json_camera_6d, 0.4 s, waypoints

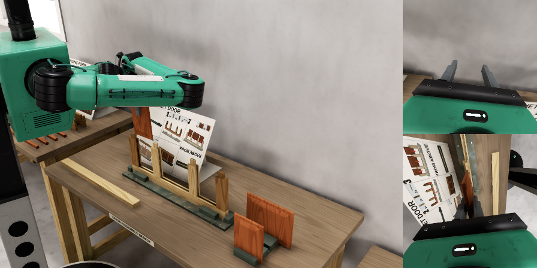R -249 -92 1637, 7 90 43, -67 36 -65, 15. L -307 -280 2017, 62 5 78, 74 28 -61, 60. Base. Camera 1775, -3 -89 -46
{"right": {"position": [-0.249, -0.092, 1.637], "rotation": [0.743, 0.239, -0.625, -0.666, 0.359, -0.654], "gripper": 0.015}, "left": {"position": [-0.307, -0.280, 2.017], "rotation": [0.245, -0.959, -0.139, 0.744, 0.278, -0.607], "gripper": 0.060}, "base": [0.000, 0.000, 0.000]}

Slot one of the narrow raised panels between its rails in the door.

{"right": {"position": [-0.250, -0.084, 1.643], "rotation": [0.743, 0.239, -0.625, -0.666, 0.358, -0.654], "gripper": 0.000}, "left": {"position": [-0.307, -0.280, 2.017], "rotation": [0.244, -0.959, -0.143, 0.744, 0.280, -0.606], "gripper": 0.060}, "base": [0.000, 0.000, 0.000]}
